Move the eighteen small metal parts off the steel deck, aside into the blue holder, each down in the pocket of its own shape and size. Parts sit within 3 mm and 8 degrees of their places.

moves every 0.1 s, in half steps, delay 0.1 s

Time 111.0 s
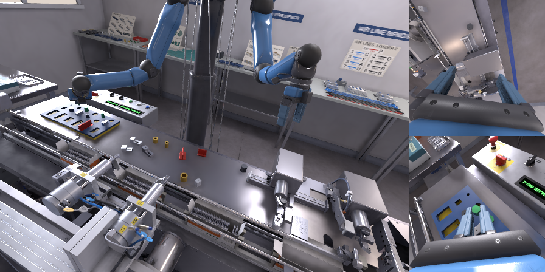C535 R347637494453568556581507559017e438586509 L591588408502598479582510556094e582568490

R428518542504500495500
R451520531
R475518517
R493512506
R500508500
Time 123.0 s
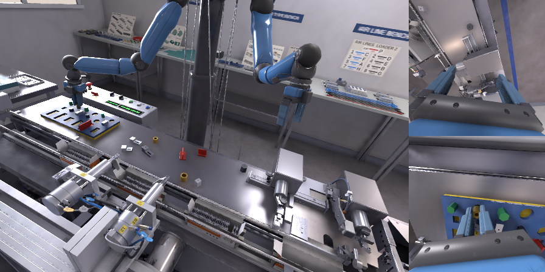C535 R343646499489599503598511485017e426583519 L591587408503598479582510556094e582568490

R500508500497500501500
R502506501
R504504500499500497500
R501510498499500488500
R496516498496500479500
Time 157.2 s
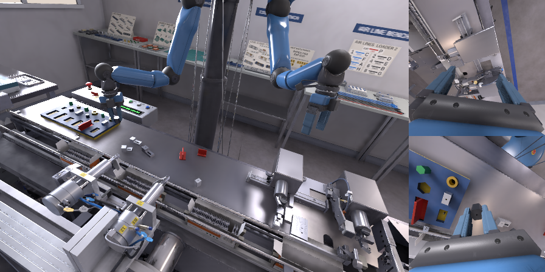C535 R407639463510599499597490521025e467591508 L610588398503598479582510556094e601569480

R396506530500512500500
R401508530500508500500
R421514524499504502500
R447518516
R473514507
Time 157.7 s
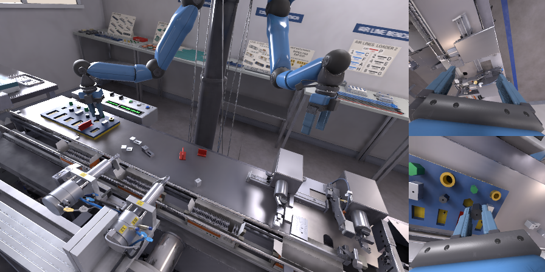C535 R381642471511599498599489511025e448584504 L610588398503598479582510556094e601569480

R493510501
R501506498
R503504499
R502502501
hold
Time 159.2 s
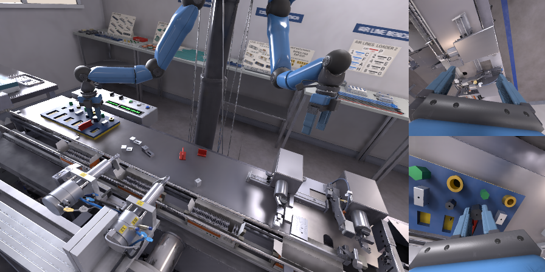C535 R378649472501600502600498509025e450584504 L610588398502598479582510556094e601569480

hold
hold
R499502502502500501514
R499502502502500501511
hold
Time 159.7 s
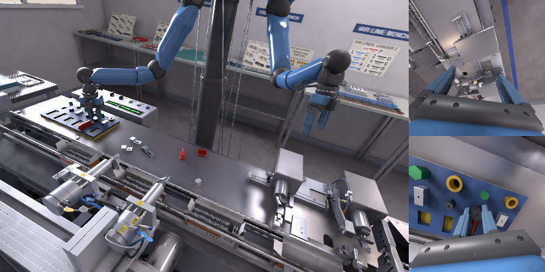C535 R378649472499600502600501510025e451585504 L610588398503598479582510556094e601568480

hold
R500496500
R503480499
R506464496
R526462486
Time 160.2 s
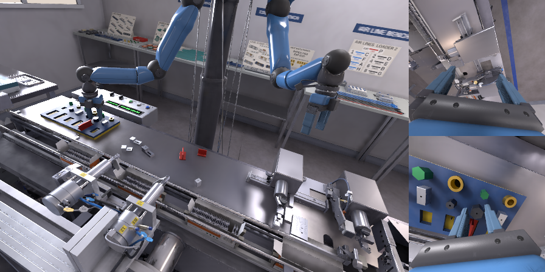C535 R378647472499600503600501509036e451585504 L610588398503598479582510556094e601569480

R551472470500502500500
R572486452500506500500
R584496441498512499500
R591500440498516499500
R593502441498520499500
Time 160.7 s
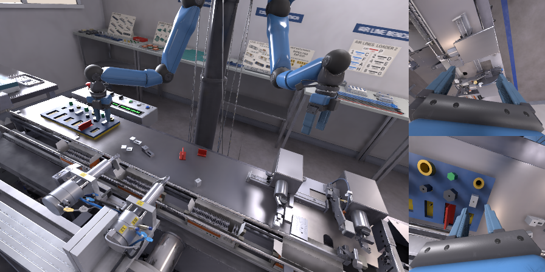C535 R396642460499600502600501503036e461589504 L610588398503598479582510556094e601568480

R593502441498522499500
R591500440498522499500
R593498441498522499500
R594498442498522499500
R593498441498522499500
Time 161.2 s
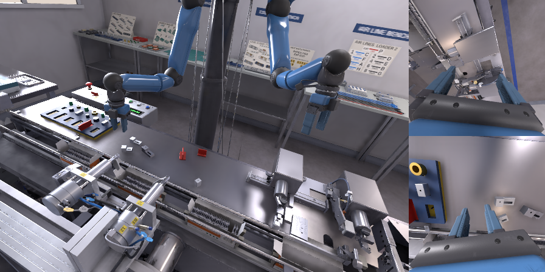C535 R421642444499600502598502482036e472592504 L610588398503598479582510556094e601568480

R590498442498522499500
R590498442498522499500
R592498443498522499500
R591500445498522499500
R591500445498522499500
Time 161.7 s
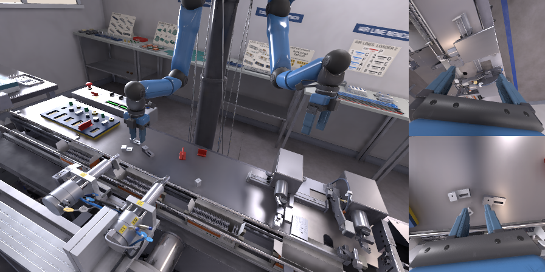C535 R446641427498600501592502462036e478592501 L610588398503598479582510556094e601568480

R591500440499522497500
R592502438499522497500
R592502438498524499500
R593500439498524499500
R593500439499522497500
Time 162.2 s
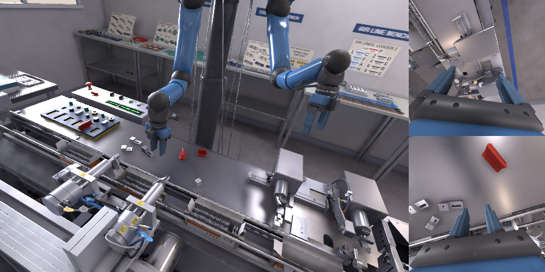C535 R472642411499600500582501443036e483589491 L610588398503598479582510556094e601569480

R594502442499522497500
R594506442498522499500
R593508439498520499500
R593514439499516497500
R587518443499512497500
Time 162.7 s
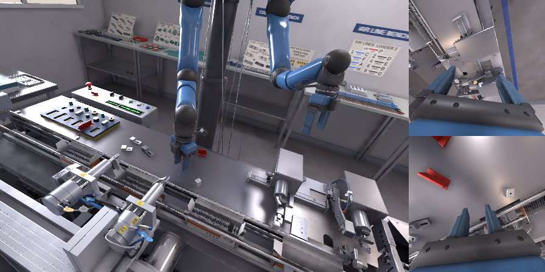C535 R498644394499600500569501427036e491582476 L610588398503598479582510556094e601569480

R572516453498508499500
R553510465498504499500
R531506479
R513502491
R503500497
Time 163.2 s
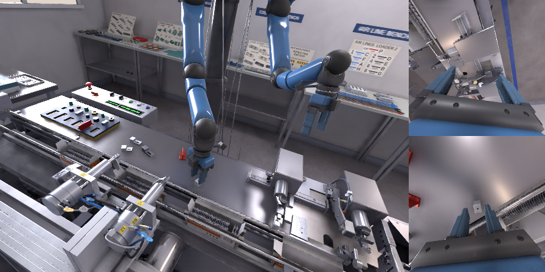C535 R513647384500600500565500424036e499571461 L610588398503598479582510556094e601569480

hold
hold
hold
R502512501500490500495
R504524502500482500500
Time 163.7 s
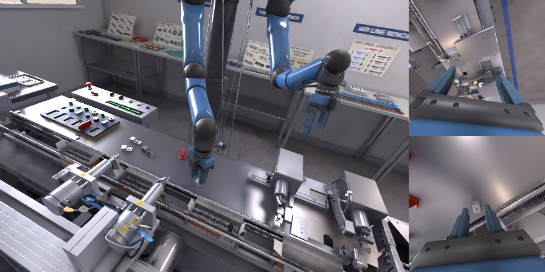C535 R513648384500600500566500425036e499571461 L610588398503598479582510556094e601569480

R502524501500488500500
R499518502
R499508502
hold
hold
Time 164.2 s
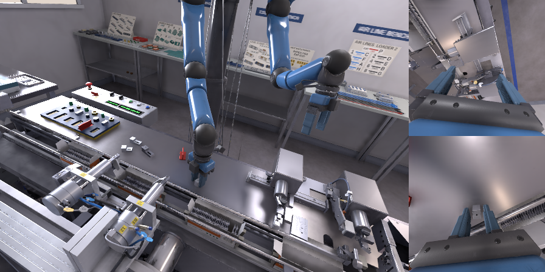C535 R513652384500600500571500430031e500569459 L610588398503598479582510556094e601569480

R502500501500498500469
hold
hold
hold
hold
hold
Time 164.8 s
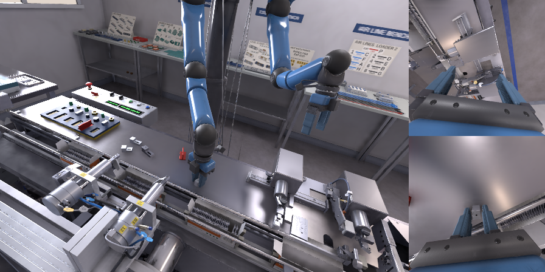C535 R514652384500600500572500430020e500569459 L610588398503598479582510556094e601569480

hold
hold
R497490501
R497476501
R499464502
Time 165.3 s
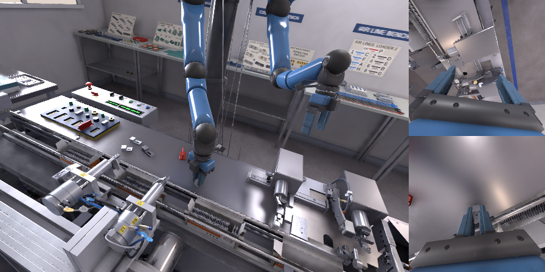C535 R513651384500600500572500430016e500569460 L610588398503598479582510556094e601569480

R499456502
R500460500
R500476500
R500490500
hold
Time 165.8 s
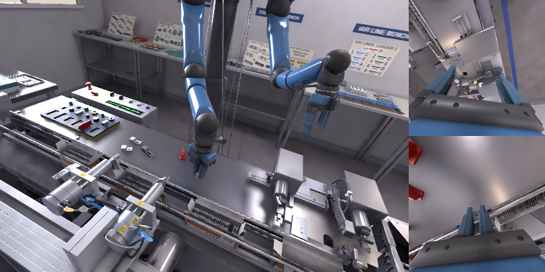C535 R513642384500600500572500430016e499572462 L610588398503598479582510556094e601568480

hold
hold
hold
B497496500
B492488500
B486480500
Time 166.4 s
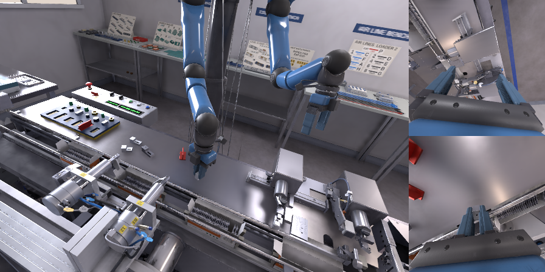C535 R513642384500600500572500430016e498572462 L610588398502598479582510556094e600568480

B481473500
B477467499
B474463499
B473461500
B473460500
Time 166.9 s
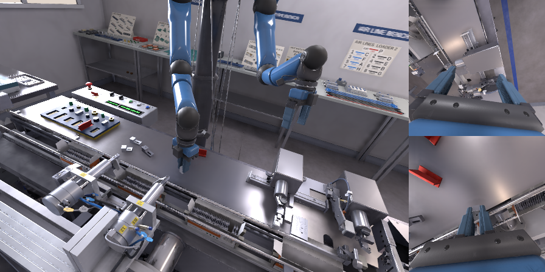C535 R495642392500600500571500430016e481572470 L591588406502598479582510556094e583568488

B473462500
B475466500
B479470499
B484475499
B488483500
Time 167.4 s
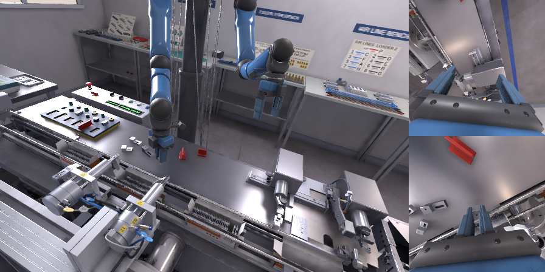C535 R472642402500600500571500430016e459572480 L569587415503598479582510556094e560569497

B494492500
hold
hold
hold
hold
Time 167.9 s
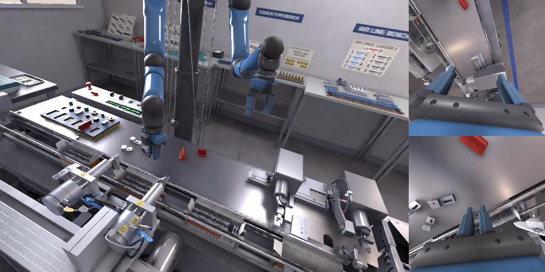C535 R467642404500600500571500430016e453572482 L564588417503598479582510556094e555569499

hold
R491498505
R475496517
R457492531
R436492545500498500500
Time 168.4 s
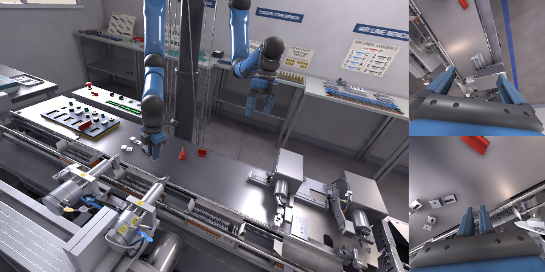C535 R465642405500600500571500430016e452573484 L564587417503598479582510556094e555568499

R415492556502496501500
R405492560502494501500
R403494559503494499500
R405496560504494500500
R405498560504492500500
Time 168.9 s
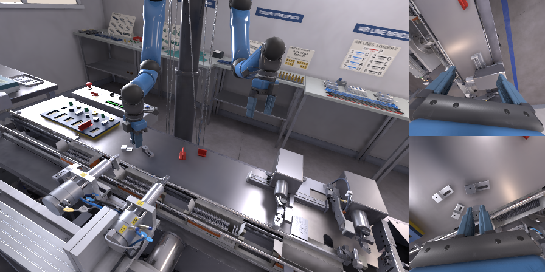C535 R443640420501600500574500433016e443585499 L564588417502598479582510556094e555568499

R407498561504492500500
R409498560503492499500
R408500557502492501500
R406500558502492501500
R406500558503492499500
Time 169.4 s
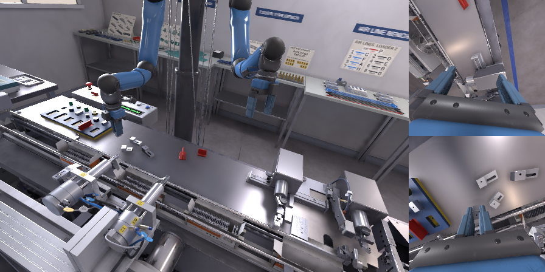C535 R418639436502600503579500439016e435590512 L564588417502598479582510556094e555568499

R410500558503492497500
R410502558501492498500
R406500556501492498500
R406498558501492498500
R406498558501492498500
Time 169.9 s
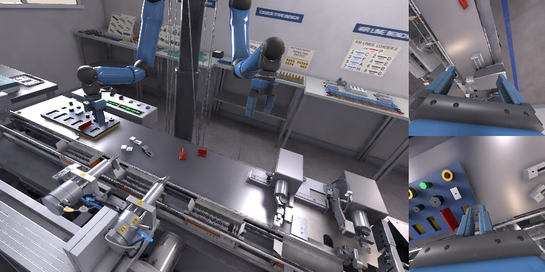C535 R392639452504600504583498445016e429591519 L564588417502598479582510556094e555569499

R406498558501492498500
R406498558502492496500
R404498557501492498500
R404498557499492497500
R404498557499492497500
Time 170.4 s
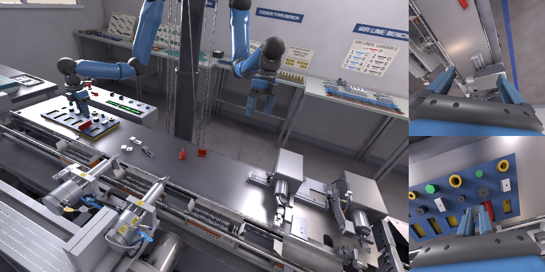C535 R366639469507600504587496452016e420589520 L564588417502598479582510556094e555569499

R404498557499492497500
R406500556499494497500
R408500557498494499500
R408500557498494499500
R411502556498496499500
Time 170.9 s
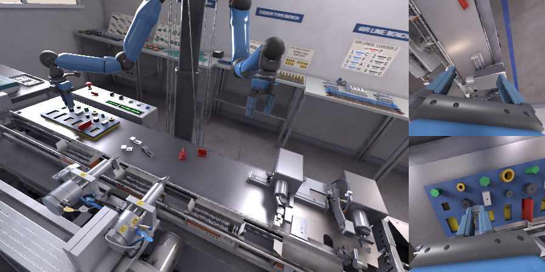C535 R340639485511599503590492458016e404584521 L564588417502598479582510556094e555569499

R427510546
R448518533
R475516517
R494510504
R503508499
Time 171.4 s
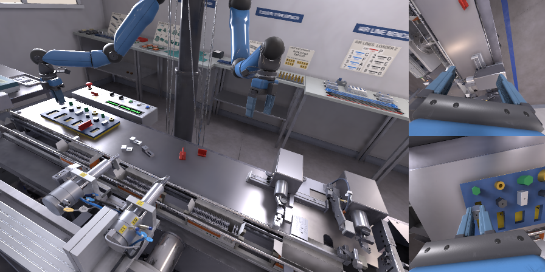C535 R323642496511599502591491460016e391577522 L564587417503598479582510556094e555569499

R503506499
R503504499
hold
hold
hold
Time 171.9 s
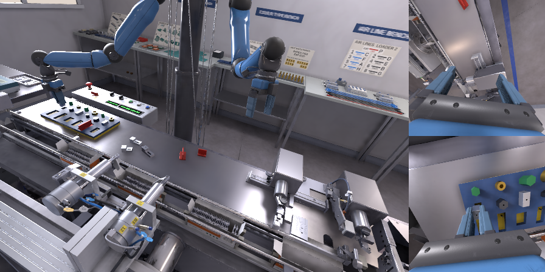C535 R324644496511599503591491460016e392577522 L564588417502598479582510556094e555569499

R507506499497500501500
R512514499496500500500
R511514500
R503508499
R496504498
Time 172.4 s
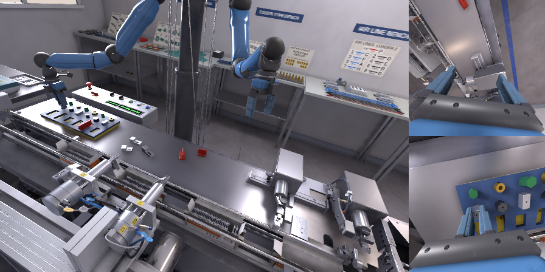C535 R325646495511599501591490460016e393578523 L564588417502598479582510556094e555569499

R493504497498500504500
R496510498496500514500
R504518502495500522500
R502512501496500518500
hold
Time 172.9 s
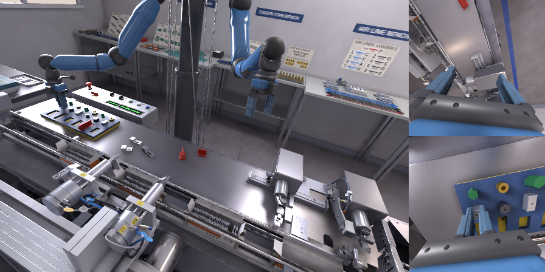C535 R325649495502600498592498460016e398581524 L564588417502598479582510556094e555569499

R499502502500500500500
hold
R499500502500500500514
R500500500500500500511
hold
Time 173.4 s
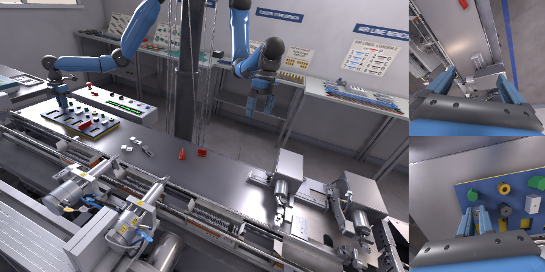C535 R325649495499600498592500460016e400582525 L564588417503598479582510556094e555568499

hold
R500496500
R502480501
R508464497
R533468486500500500507
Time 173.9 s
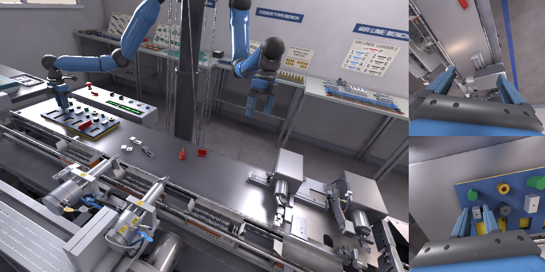C535 R325648495499600498592500460030e400583525 L564588417503598479582510556094e555569499

R561480473
R582488465501498498500
R594492461501494498500
R601498460500492500500
R603502461498492499500
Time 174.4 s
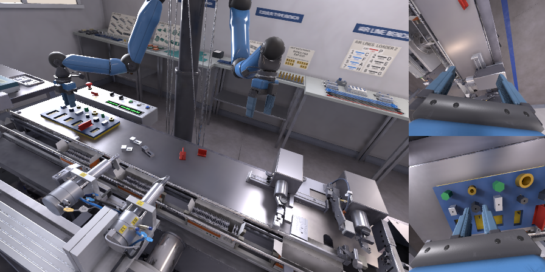C535 R342642488499600498592500462027e413589526 L564588417503598479582510556094e555568499

R601502460499492497500
R601500460501490498500
R601500460501490498500
R601500460499490497500
R601502460499490497500
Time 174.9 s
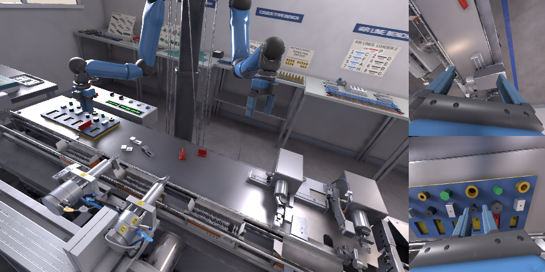C535 R370642476499600498595500470027e430593530 L564588417503598479582510556094e555568499

R600502459501490498500
R598500459501490498500
R600500458499492497500
R602500458499492497500
R604498459501490498500
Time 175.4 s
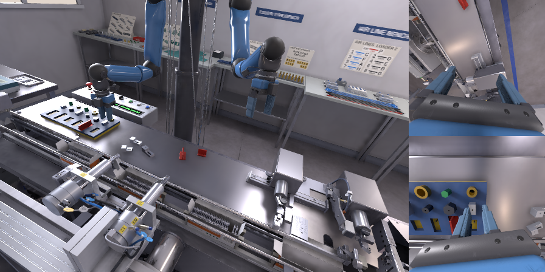C535 R398642465500600499598500478027e438594534 L564588417503598479582510556094e555568499

R603498457500490500500
R600500453498490499500
R599500455499490497500
R600500458501490498500
R601502460501490498500
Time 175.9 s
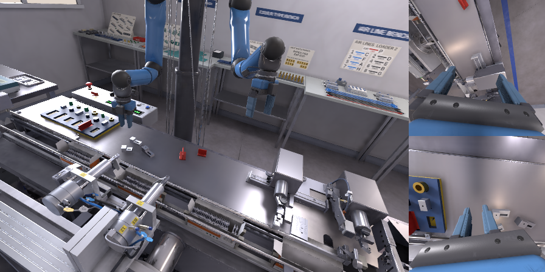C535 R425642453500600499599500487027e441594532 L564588417503598479582510556094e555569499

R603502461499490497500
R603502461499490497500
R604502459501490498500
R605500457501490498500
R603498457500490500500
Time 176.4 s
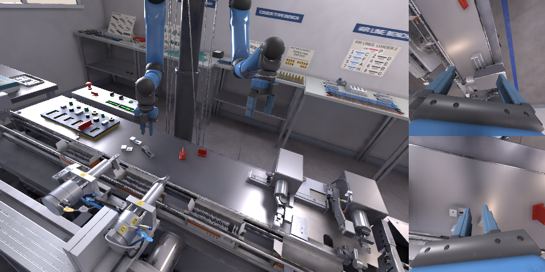C535 R453642443500600500600500497027e445593522 L564588417503598479582510556094e555569499

R600498458498492499500
R600498459499492497500
R598500459501492498500
R596504458
R582510465498498499500
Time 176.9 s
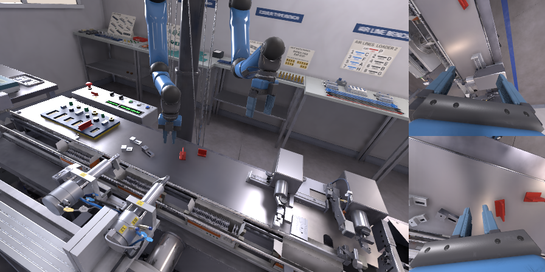C535 R481643431500600500600500505027e455587507 L564588417503598479582510556094e555569499

R562512475
R535510485
R516504494
hold
hold
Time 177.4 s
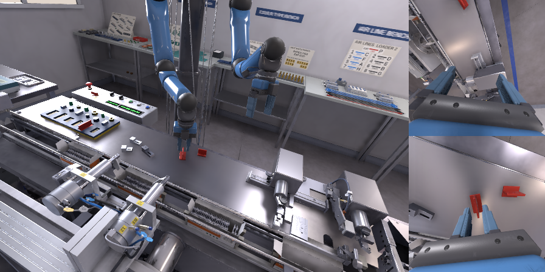C535 R495645425500600500600500506027e462581498 L564588417502598479582510556094e555569499

hold
hold
R498516499500498500492
R498532499
R498532499501500498500
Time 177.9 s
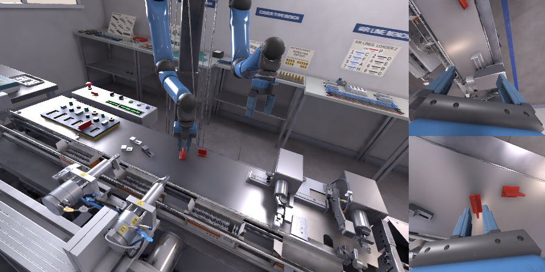C535 R495647425500600500600500506027e462581498 L564588417502598479582510556094e555568499

R498524499
R499512502500500500500
hold
hold
R500500500
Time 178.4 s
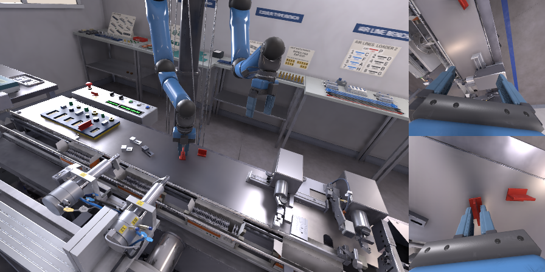C535 R495652425501600500600499506019e462581497 L564588417503598479582510556094e555568499

hold
hold
hold
R500498500500500500481
hold
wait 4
